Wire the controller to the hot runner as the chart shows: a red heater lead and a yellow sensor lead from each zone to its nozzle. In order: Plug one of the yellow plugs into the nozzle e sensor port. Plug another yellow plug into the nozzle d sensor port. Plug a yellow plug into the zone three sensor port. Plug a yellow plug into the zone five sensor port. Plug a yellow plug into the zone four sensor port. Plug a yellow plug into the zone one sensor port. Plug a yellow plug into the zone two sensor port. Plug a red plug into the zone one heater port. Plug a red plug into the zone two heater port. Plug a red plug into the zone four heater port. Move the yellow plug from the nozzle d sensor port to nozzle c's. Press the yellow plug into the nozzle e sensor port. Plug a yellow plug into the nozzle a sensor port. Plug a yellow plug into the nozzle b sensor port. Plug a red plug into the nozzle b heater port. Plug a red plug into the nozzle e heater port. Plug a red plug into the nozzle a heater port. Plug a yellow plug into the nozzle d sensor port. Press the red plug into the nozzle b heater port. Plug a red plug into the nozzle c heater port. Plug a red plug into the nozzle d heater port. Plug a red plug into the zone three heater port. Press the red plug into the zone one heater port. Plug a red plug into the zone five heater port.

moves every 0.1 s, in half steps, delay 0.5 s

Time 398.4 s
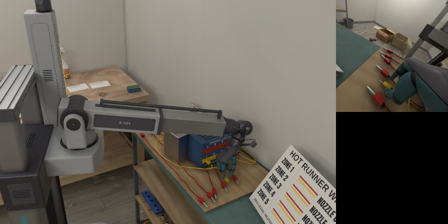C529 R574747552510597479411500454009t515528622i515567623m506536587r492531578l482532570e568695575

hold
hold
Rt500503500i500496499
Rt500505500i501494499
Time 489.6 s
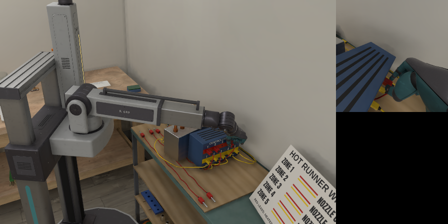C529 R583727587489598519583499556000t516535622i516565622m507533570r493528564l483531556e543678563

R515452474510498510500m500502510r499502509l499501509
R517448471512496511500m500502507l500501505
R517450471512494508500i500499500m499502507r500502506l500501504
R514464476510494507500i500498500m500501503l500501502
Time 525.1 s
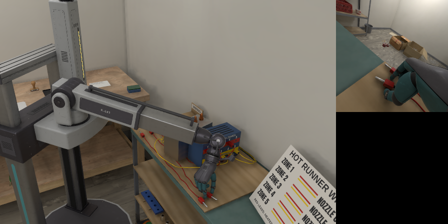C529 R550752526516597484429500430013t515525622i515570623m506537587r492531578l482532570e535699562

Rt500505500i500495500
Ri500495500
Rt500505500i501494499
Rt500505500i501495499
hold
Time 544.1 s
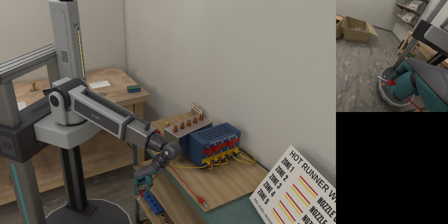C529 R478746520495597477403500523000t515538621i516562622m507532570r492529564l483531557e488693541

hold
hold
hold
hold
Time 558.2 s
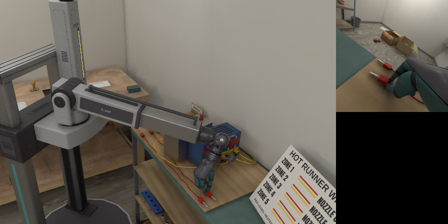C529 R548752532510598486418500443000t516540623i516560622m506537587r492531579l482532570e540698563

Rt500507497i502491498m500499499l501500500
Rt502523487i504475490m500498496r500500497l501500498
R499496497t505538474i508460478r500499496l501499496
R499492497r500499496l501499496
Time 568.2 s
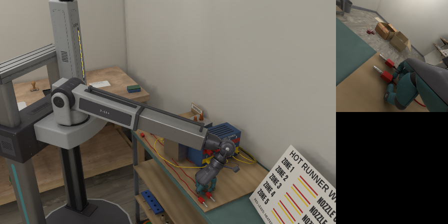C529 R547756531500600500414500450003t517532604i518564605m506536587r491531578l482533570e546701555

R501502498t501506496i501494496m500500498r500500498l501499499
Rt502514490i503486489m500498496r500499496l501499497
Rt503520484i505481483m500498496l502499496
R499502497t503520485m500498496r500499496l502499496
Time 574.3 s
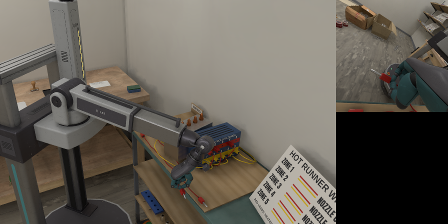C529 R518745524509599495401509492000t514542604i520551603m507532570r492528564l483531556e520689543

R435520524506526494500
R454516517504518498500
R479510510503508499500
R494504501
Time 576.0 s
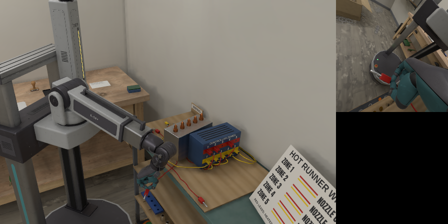C529 R484751530516598495408517535000t513542604i520551603m507532570r492528564l483531556e483692540

R494500491
R494500491
R491500492
R491500492
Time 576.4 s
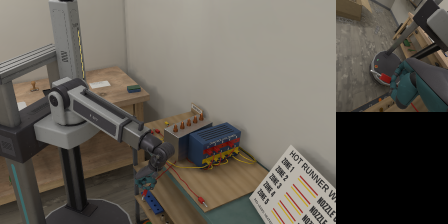C529 R482751529516598494408517535000t513542604i520551603m507532570r492528564l483531556e481692539

R492500490
R492500490
R492500490
R491500489
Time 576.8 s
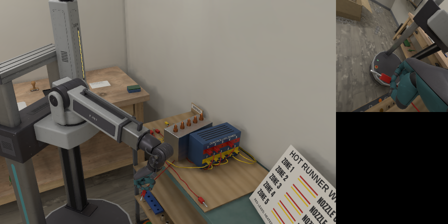C529 R481751528516598495408517535000t513542604i520551603m507532570r492528564l483531556e480692538

R491500489
R491500489
R491500489
R490500486
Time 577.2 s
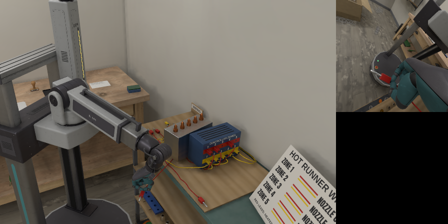C529 R479751527516598495408517535000t513542604i520551603m507532570r492528564l483531556e478692538

hold
hold
hold
R496498492
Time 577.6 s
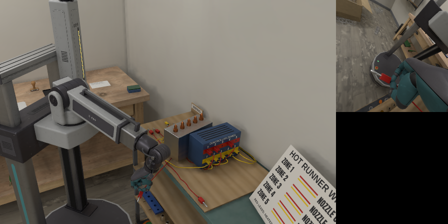C529 R478751527516598494408517535000t513542604i520551603m507532570r492528564l483531556e477692537

R493498493
R490500493
R488500492
R488500489
R488500489
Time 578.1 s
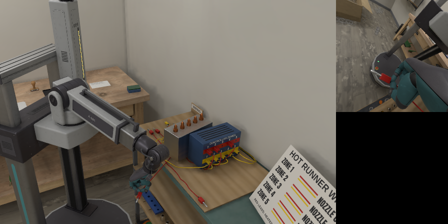C529 R477751526516598494408517535000t513542604i520551603m507532570r492528564l483531556e476692537

R490500490
R488500492
R488500492
R488500492
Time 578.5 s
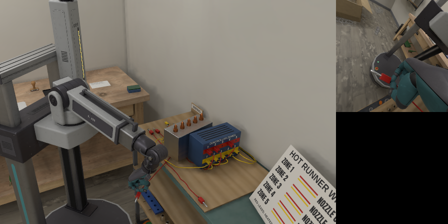C529 R475751526516598494408517535000t513542604i520551603m507532570r492528564l483531556e475692537

R487500491
R487500491
R490500490
R490500490
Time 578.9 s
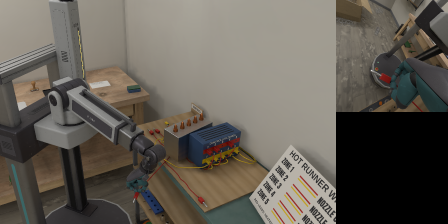C529 R473751525516598494408517535000t513542604i520551603m507532570r492528564l483531556e473692537

R487498491
R487498491
R488500492
R488500492
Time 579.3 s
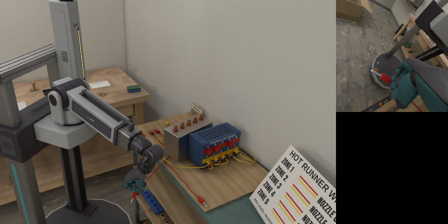C529 R471751525517598494408517535000t513542604i520551603m507532570r492528564l483531556e471692537

R490500490
hold
hold
hold
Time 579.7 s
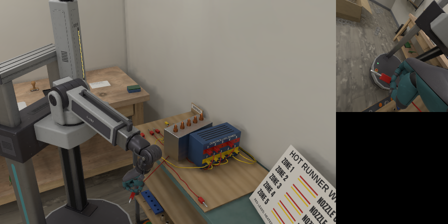C529 R469751525517598494408517535000t513542604i520551603m507532570r492528564l483531556e469692537

R496500492
R492500490
R489500488
R489500488
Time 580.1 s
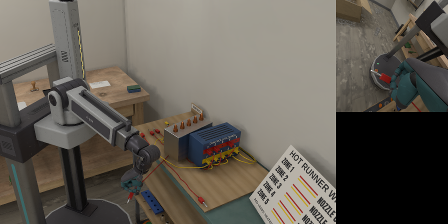C529 R468751525516598494408517535000t513542604i520551603m507532570r492528564l483531556e468692537

R489500488
R489500488
R491500489
R491500489
R489500488
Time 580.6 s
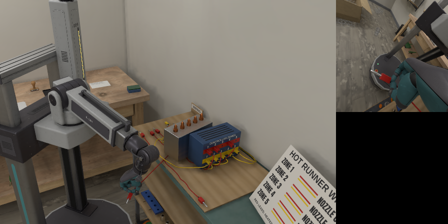C529 R467751524516598494408517535000t513542604i520551603m507532570r492528564l483531556e467692536

R489500488
R491500489
R492500487
R490500486
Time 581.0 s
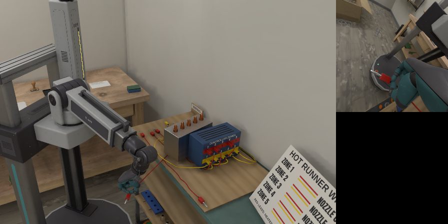C529 R465751523516598494408517535000t513542604i520551603m507532570r492528564l483531556e466692535

R489500488
R488502489
R491502489
R492500490
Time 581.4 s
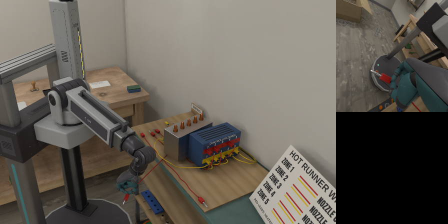C529 R463751522516598494408517535000t513542604i520551603m507532570r492528564l483531556e464692535

hold
hold
hold
R494500491
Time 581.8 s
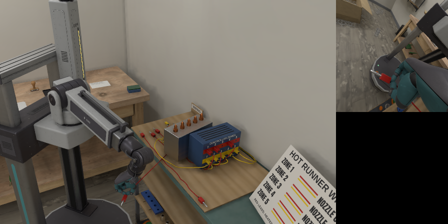C529 R461751521516598494408517535000t513542604i520551603m507532570r492528564l483531556e462692534

R491500489
R489500488
R489500488
R489500488
R486500488
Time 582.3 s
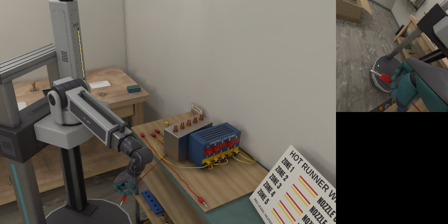C529 R461751521516598494408517535000t513542604i520551603m507532570r492528564l483531556e462692534

R490500490
hold
R497500493
hold
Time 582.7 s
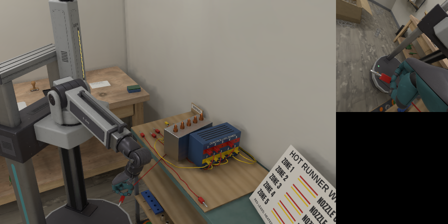C529 R459751520516598494408517535000t513542604i520551603m507532570r492528564l483531556e460692533

hold
R496500492
R492500490
R490500490
R488500489
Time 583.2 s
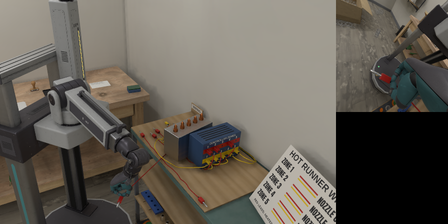C529 R457751519516598494408517535000t513542604i520551603m507532570r492528564l483531556e459692532

R488500489
R488500489
R492500490
R496502492
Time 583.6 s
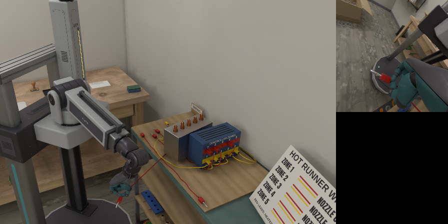C529 R457751518516598494408517535000t513542604i520551603m507532570r492528564l483531556e458692532

hold
hold
hold
R496500492
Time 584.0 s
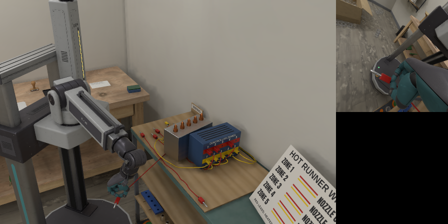C529 R454751517517598494408517535000t513542604i520551603m507532570r492528564l483531556e457691531

R492500490
R490500490
R488500489
R488500489
R490500490
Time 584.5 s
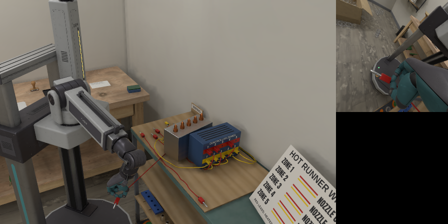C529 R454751517516598494408517535000t513542604i520551603m507532570r492528564l483531556e456692531

R491500492
hold
R499500494
hold
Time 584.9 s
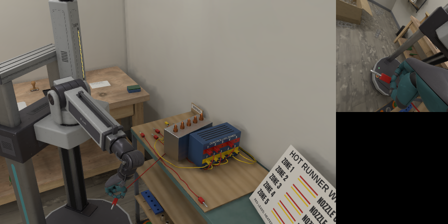C529 R452751516516598494408517535000t513542604i520551603m507532570r492528564l483531556e455692530

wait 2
R497500493
R494500491
R492500490
R491500489
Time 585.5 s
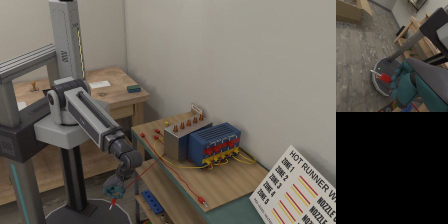C529 R451751515516598494408517535000t513542604i520551603m507532570r492528564l483531556e453692530

R492500490
hold
hold
hold
R498500496
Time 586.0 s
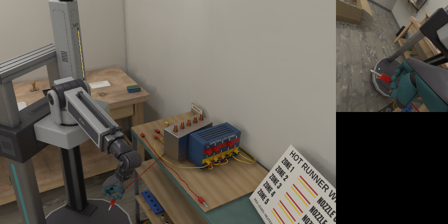C529 R450751514516598494408517535000t513542604i520551603m507532570r492528564l483531556e453692529

R493500493
R490500490
R491500489
R492502490
hold
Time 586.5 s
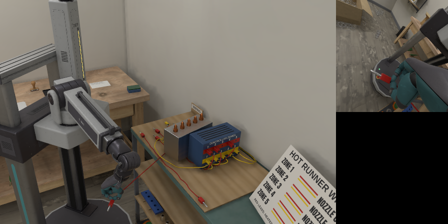C529 R449751514516598494408517535000t513542604i520551603m507532570r492528564l483531556e452692528

hold
hold
R498500496
R494500494
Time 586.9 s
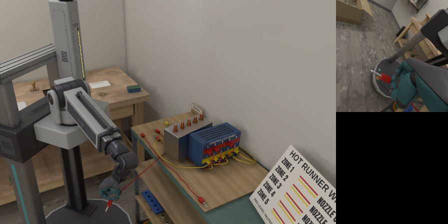C529 R447751512516598494408517535000t513542604i520551603m507532570r492528564l483531556e450691528

R492500490
R491498489
R491498492
R496500495
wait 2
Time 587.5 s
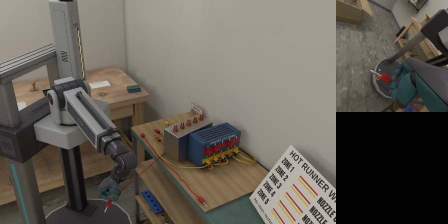C529 R446751512516598494408517535000t513542604i520551603m507532570r492528564l483531556e450692527

hold
hold
hold
hold
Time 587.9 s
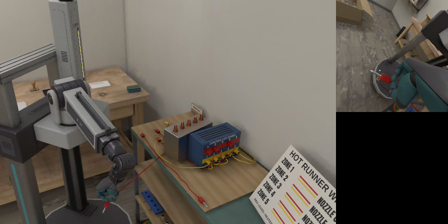C529 R444751511517598494408517535000t513542604i520551603m507532570r492528564l483531556e448691526

hold
hold
R496500495
R493500493
R493500493
R494500491
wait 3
R498500496
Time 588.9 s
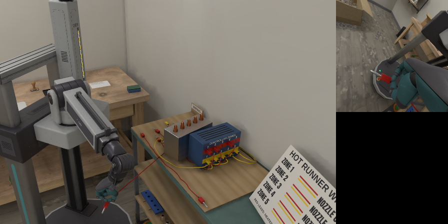C529 R443751510516598494408517535000t513542604i520551603m507532570r492528564l483531556e448691526

R496500495
R494500494
R493500493
R494500494
hold
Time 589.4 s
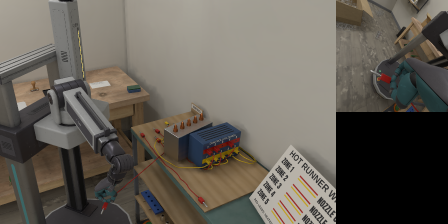C529 R443751510516598494408517535000t513542604i520551603m507532570r492528564l483531556e447691525

hold
R499500497
R496500495
R494500494
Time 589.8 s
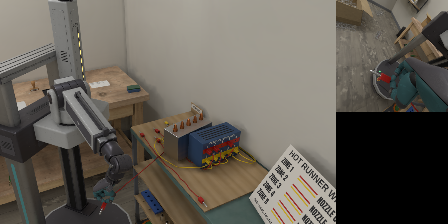C529 R441751509516598494408517535000t513542604i520551603m507532570r492528564l483531556e446691525

R493500493
R493500493
hold
hold
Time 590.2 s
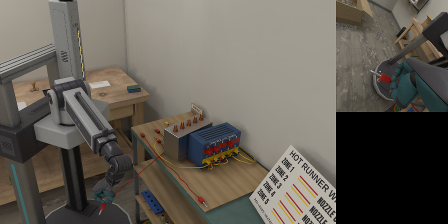C529 R441751508516598494408517535000t513542604i520551603m507532570r492528564l483531556e446691525

hold
hold
hold
R503500499
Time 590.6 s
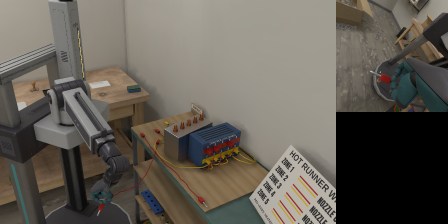C529 R439751507516598494408517535000t513542604i520551603m507532570r492528564l483531556e444691524

hold
hold
hold
hold
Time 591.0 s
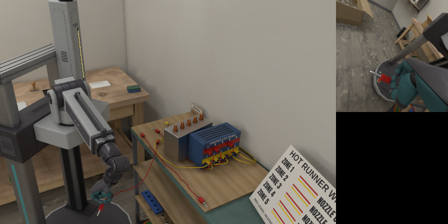C529 R439751507516598494408517535000t513543604i520551603m507532570r492528564l483531556e444691524

hold
R518492495500498500500
R536482493501496503500
R552472492501492503500
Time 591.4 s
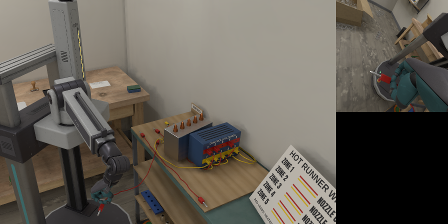C529 R439751507516598494408517535000t513543604i520551603m507532570r492528564l483531556e444691524

R563468489501490503500t507521483i504484484
R570466489501490503500t507512491i500497501
R572468491501490503500t505510493i499502509
R571470492501488503500t502488507i496519516m500500502r500501499l500500502
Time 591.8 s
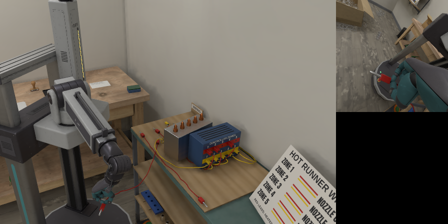C529 R442750507516599495408517534000t513543604i520551603m507532570r492528564l483531556e446691523

R573470492501486503500t502488506m500501508r500501505l500500507
R575474493501484503500i496517512m500502512r500502508l499500510
R577474494501484503500m499503512r499502509l499501510
R574476497501484503500t507515487i501497500m500501504r499501502l500500504
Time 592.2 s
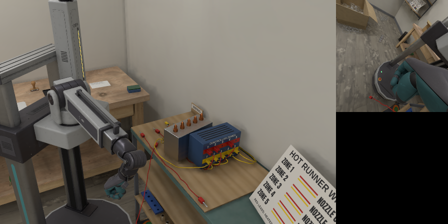C529 R455742505514599496405514527000t516556597i524534587m507532569r492528564l483531556e458686521

R576478498501482503500t506516486i500496500m500499497r500499496l501500499
R575480500501482503500t503498499i498509508m500500499r500499498l501500500
R574482502501484503500m500500503r500500502l500501503
R574484504501482503500m500501505r500501504l500501505
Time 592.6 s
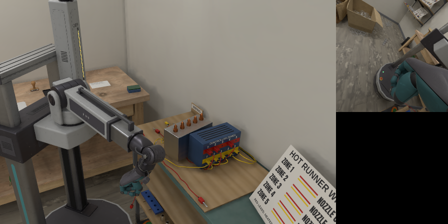C529 R471736503511599498402512517000t514546604i522543594m507534579r492530571l483531563e474681520

R574484504501480503500i498510509m500501505r500501504l500501505
R578484507499480502500
R579486508499482502500m499501502r500501502
R578486509499482502500m499501502
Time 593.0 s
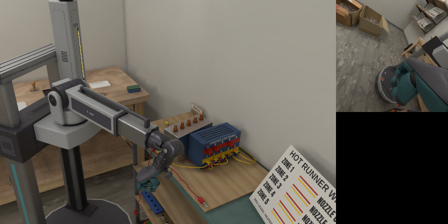C529 R486731503509600499401509505000t515548603i522541593m507534580r492530571l482531564e490678521

R577488511499480502500l500501501
R574492516501480503500
R574494519501480503500
R575496522500478500500
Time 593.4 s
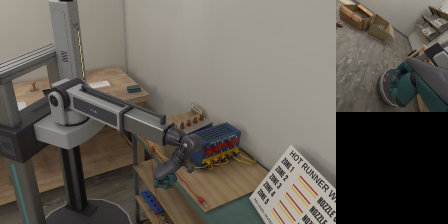C529 R504727505506600500401506489000t514545605i522544594m507535585r492531577l482532569e506675524

R572500525500474500500
R573502528499470502500
R575504529497468501500
R575508532497468501500
